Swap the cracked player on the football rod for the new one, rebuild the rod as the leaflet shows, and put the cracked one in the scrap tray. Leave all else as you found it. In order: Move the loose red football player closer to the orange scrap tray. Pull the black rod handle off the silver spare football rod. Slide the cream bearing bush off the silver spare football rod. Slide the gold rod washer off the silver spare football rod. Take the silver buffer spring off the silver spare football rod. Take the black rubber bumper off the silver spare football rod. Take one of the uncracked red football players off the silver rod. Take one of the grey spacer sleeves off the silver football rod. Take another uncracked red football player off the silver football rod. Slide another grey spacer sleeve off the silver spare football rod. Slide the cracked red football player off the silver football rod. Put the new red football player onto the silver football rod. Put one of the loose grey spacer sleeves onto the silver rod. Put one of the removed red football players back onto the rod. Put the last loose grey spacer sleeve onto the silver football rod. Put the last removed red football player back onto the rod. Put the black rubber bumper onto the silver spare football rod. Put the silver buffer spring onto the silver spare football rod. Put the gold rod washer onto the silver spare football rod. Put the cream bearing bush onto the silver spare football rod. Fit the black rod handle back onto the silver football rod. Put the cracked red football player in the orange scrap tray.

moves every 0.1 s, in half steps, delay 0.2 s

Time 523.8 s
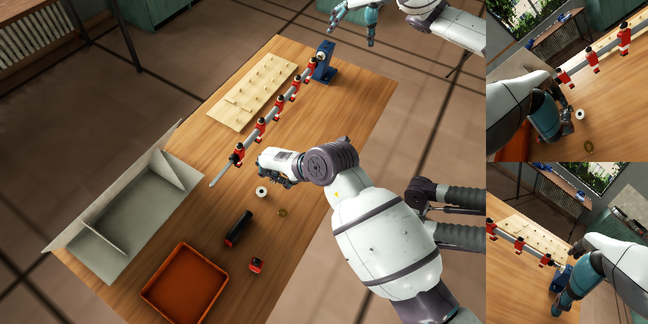C557 R591639467500600500417500556119t521486652i530630654m506630655e681649518 L523674347499600500583501444004t524460633i527427636m509445579e598631230

L508570557e459488540
L504568534
L501562520
L500556511
L500552506
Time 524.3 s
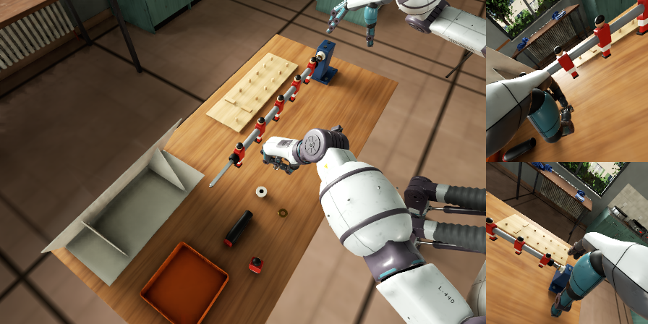C557 R591639467500600500417500556119t521486652i530630654m506630655e681649518 L528690365500600500583499444004t524460633i527427636m509445579e586623241

L499544502
L500538500
L500526500
L500512500
hold
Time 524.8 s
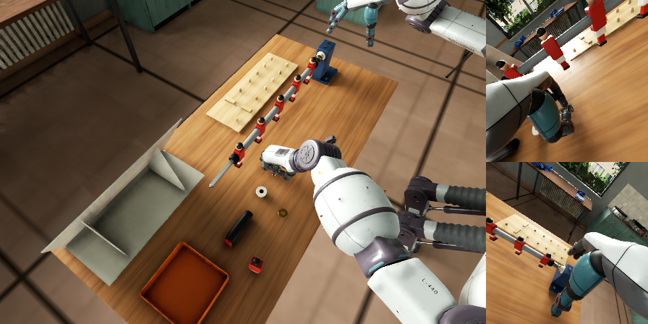C557 R591639467500600500417500556119t521486652i530630654m506630655e681649518 L528703367500600500583500444004t524460633i527427636m509445579e584624244

hold
L500502500t500496499i501504498
L500504500t500499500i500501500
Lt500501500i500499500
hold
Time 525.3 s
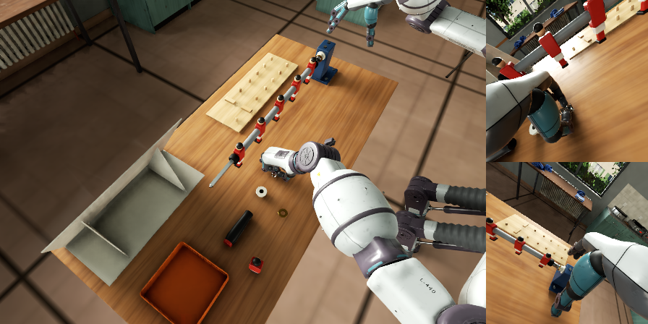C557 R591639467500600499417500556119t521486652i530630654m506630655e681649518 L528704367500600500583500444004t524460633i527427636m509445579e583624244

L500490500t500502500i500498500
L500472500
L500444500t500505500i499495500m500500501
L499420497t500508502i499491500m500501507
L498402493t500509501i498489499m500502509
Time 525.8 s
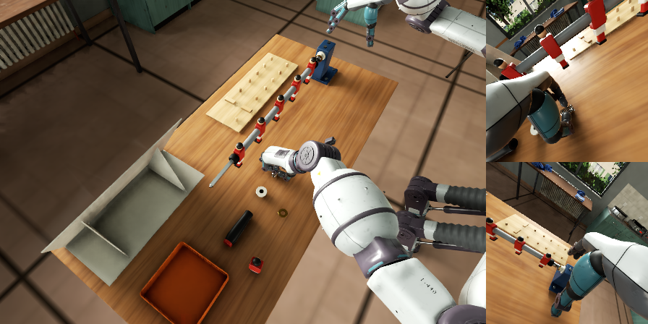C557 R591639467500600499417500556119t521486652i530630654m506630655e681649518 L528701367500600501583500444007t524462633i527425636m509445579e584623243

L494396487i499492499m500501509
L486394475t500502499m500499507
L473396466i500499500
L451402466t500499499m500499503
L431412473e492484510
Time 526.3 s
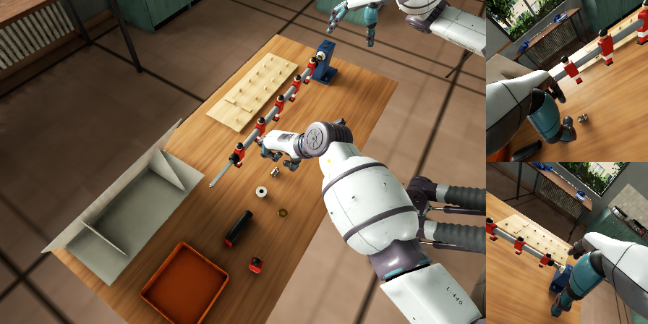C557 R591639467500600499417500556119t521486652i530630654m506630655e682649518 L526678364500600501583501444022t524472634i525413635m509446590e587621240

L409424490e476470529
L398442503e463464545
L402462513e465460546
L421490514e468474543
L442520510e477490530
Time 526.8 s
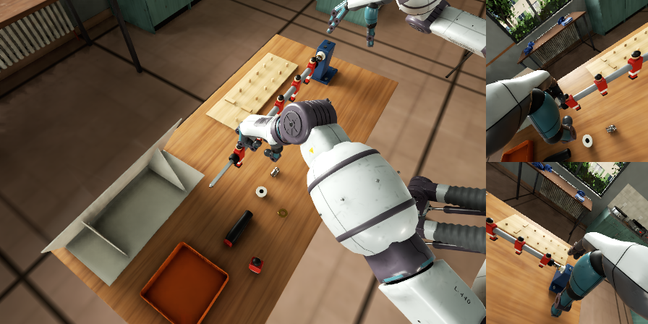C557 R591639467500600500417500556119t521486652i530630654m506630655e681649518 L507657359501600501583500444021t524471633i525413635m509446593e584616244

L458546507e484502519
L475560503e493506508
L488562502e498512499
L496560500
L498556499
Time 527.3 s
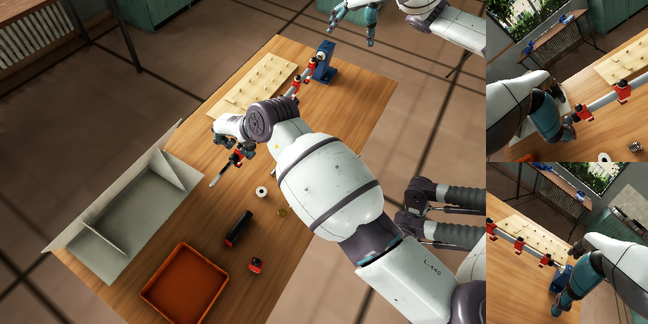C557 R591639467500600500417500556119t521486652i530630654m506630655e681649518 L493662362501600500583499444021t524471633i525413635m509445593e579612252

L500548500
L500538500
L500520500
hold
hold
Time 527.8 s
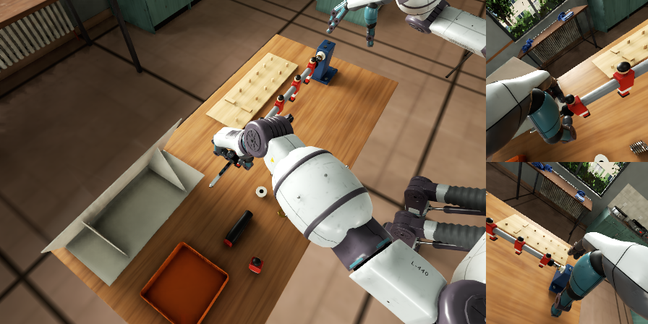C557 R591639467500600499417500556119t521486652i530630654m506630655e681649518 L493676362500600500583500444021t524471633i525413635m509445593e578615252

Lt500499500i500502500
Lt500495500i500505500
hold
Li500505500
Li500505500
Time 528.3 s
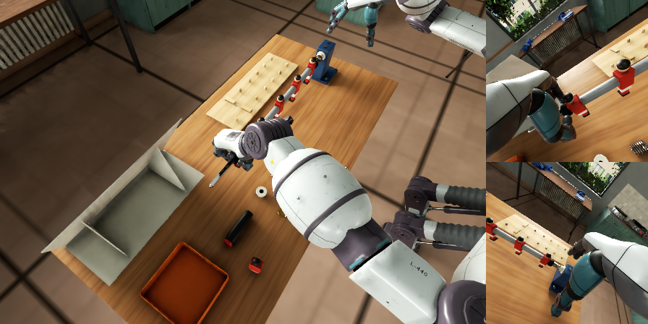C557 R591639467500600499417500556119t521486652i530630654m506630655e681649518 L493676362500600500583500444017t524468633i525416635m509445593e578615252

Lt500499500i501505500
Lt500502500i500501500
Lt500500499i500502499m500500499
Lt501497499i501504498m500501496
Lt501494498i501506497
Lm500500496
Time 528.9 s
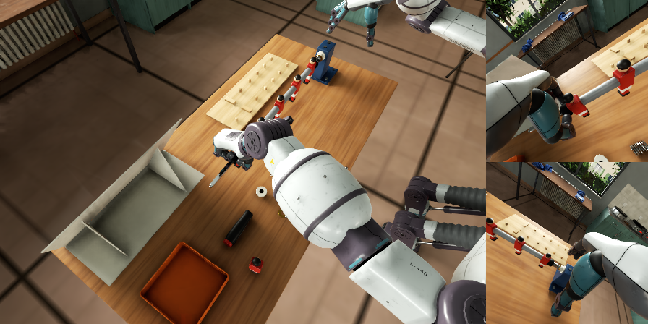C557 R591639467500600499417500556119t521486652i530630654m506630655e681649518 L493676362500600500583500444013t524467633i526420635m509445593e578615252

Lt500494498i501507497m500500496
Li501507498m500500496
Lm500500496
Lm500500496
L499500497m500500496
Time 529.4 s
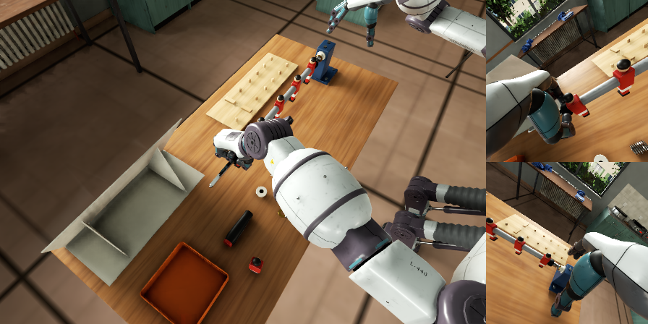C557 R591639467500600499417500556119t521486652i530630654m506630655e681649518 L493676362500600500583500444011t524465633i526421635m509446586e578615252

L492500488
L482500474m500499497
L467500448
L453500428
L444500413
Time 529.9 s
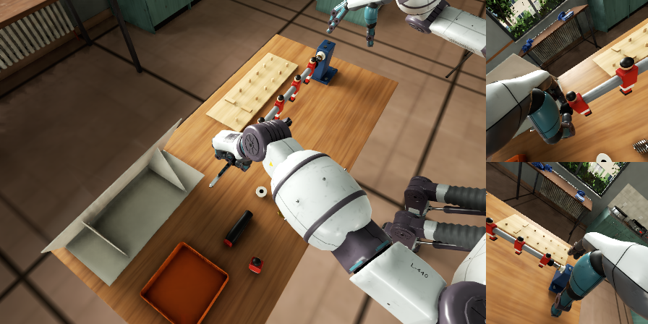C557 R591639467500600499417500556119t521486652i530630654m506630655e681649518 L491676360500600500583500444011t524465633i526421635m509446580e579616251

L442498413
L446498419
L452500425e510516487
L458500432
L469498438
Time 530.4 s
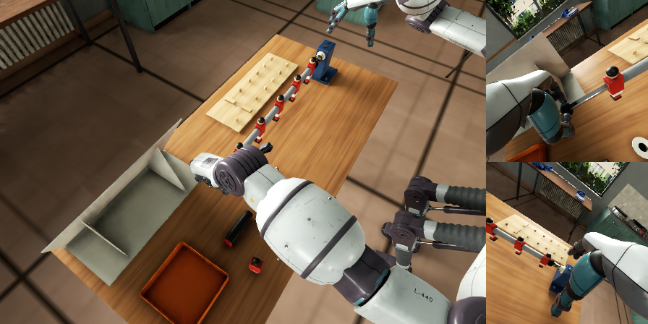C557 R591639467500600499417500556119t521486652i530630654m506630655e681649518 L478676340501600500583500444011t524464633i526421636m509445579e582618247

L492490456
L520486471
L556482488
L586478500
L612482510
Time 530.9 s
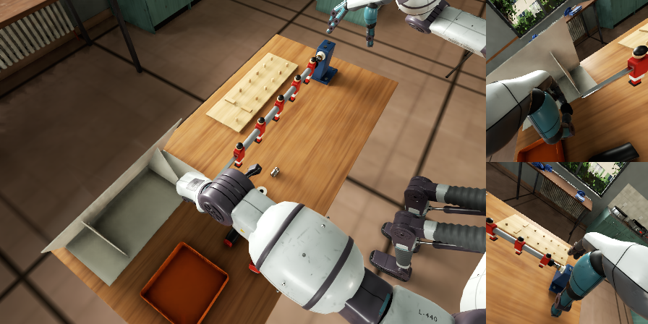C557 R591639467500600499417500556119t521486652i530630654m506630655e681649518 L473675326500600500583500444011t524465633i526421636m509445579e585621243

L624490519
L627504527
L627518533
L624530540
L621540548
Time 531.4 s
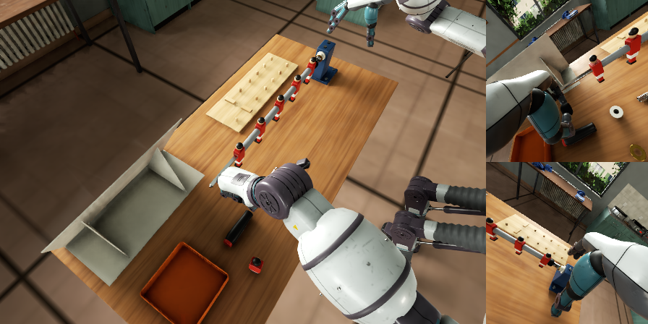C557 R591639467500600499417500556119t521486652i530630654m506630655e681649518 L500672329499600500583501444011t524465633i526421636m509445579e598631230

L615546552
L610552554
L604556552e509502495
L595558548
L571562537
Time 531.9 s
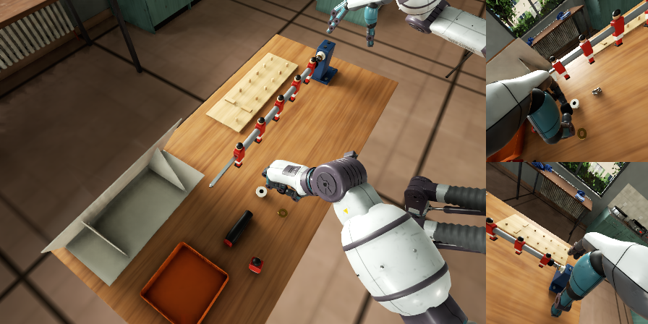C557 R591639467500600499417500556119t521486652i530630654m506630655e681649518 L530681341499600500583501444011t524465633i526421636m509445579e606639224

L544562524
L523560511
L511552504
L502542501500500500500
L500532500
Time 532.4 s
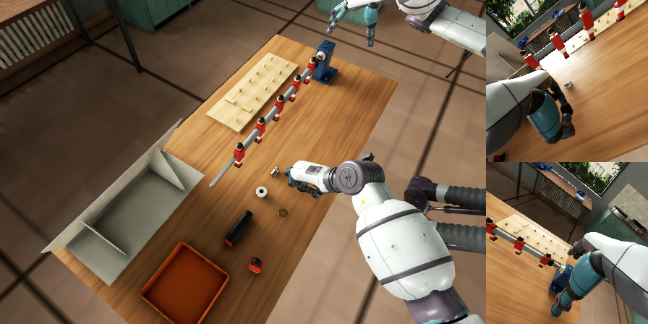C557 R591639467500600499417500556119t521486652i530630654m506630655e681649518 L547697349500600500583500444011t524465633i526421636m509445579e606638224

L500518500
L500506500
hold
hold
Lt501497499i501504498
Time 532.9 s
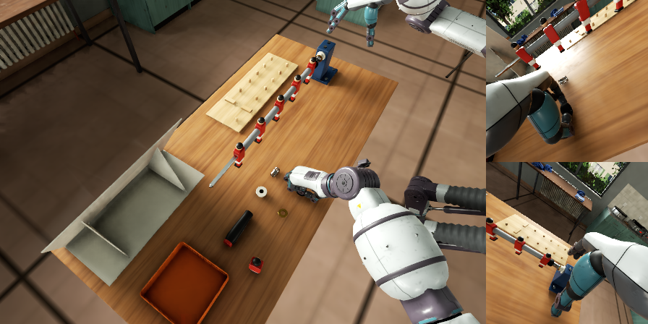C557 R591639467500600499417500556119t521486652i530630654m506630655e681649518 L547703349500600500583500444011t524464633i526421635m509445579e606638225

L500500500t500499500i500501500
Lt500501500i500499500
L498496499
L500486500t500502500i500499500
L500472500t500502500i500499500
L500450500t500506502i499495500m500500501
L500434500t500504500i499494499m500501507
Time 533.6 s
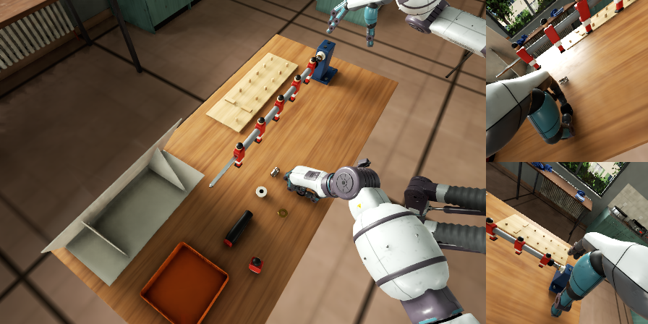C557 R591639467500600499417500556119t521486652i530630654m506630655e681649518 L547702349500600500583500444013t524466633i526420636m509445579e606638224

L500438500t500502500m500502509
L502458501m500501509
L500480500m500499506
Lm500499504
Lm500499503
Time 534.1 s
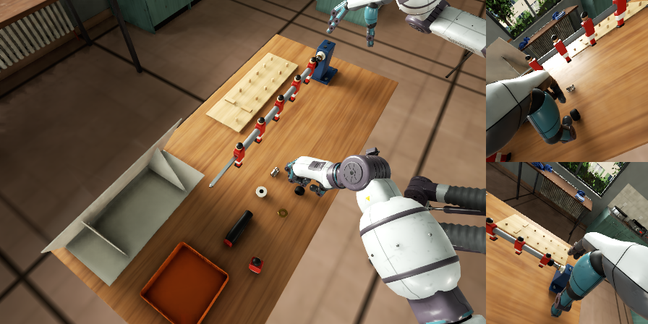C557 R591639467500600499417500556119t521486652i530630654m506630655e681649518 L547689349500600500583500444020t524470633i525414635m509447588e607639224

hold
Li500500501
Lt501502504i500496507m499500505
Lt501514515i501482517m498494527
Lt502529519i505467518m498466552
Lt500536513i507466509m501435552
